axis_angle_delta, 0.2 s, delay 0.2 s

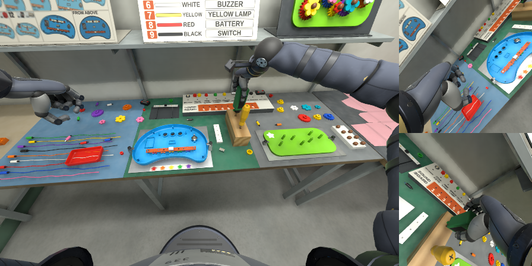R 648 -172 199, 2 -9 -100, 98 19 1, 63, tips 16 7 125, 21 86 126, 4 86 126, -13 86 121, -28 87 110. L 421 360 268, 0 0 -100, -97 25 0, 7, tips 17 -31 106, 18 -63 108, 7 -43 74, -10 -41 66, -22 -39 59. Base. Head 0 49. Camera 128 0 533, 66 0 -75, 0 -100 0

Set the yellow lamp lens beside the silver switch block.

right position: -0.1 0.2 4.1; gripper: 6.3; thumb: -0.1 0.1 0.0; index: 0.0 0.1 0.0; middle: 0.0 0.0 0.0; ring: 0.0 -0.1 0.0; little: 0.0 0.1 0.0
left position: 0.0 0.0 0.0; gripper: 0.7; thumb: 0.0 0.0 0.0; index: 0.0 0.0 0.1; middle: 0.0 0.0 -0.1; ring: 0.0 0.0 0.0; little: 0.0 0.0 -0.1
base: 0.0 0.0 0.0
head: 0.1 -0.2
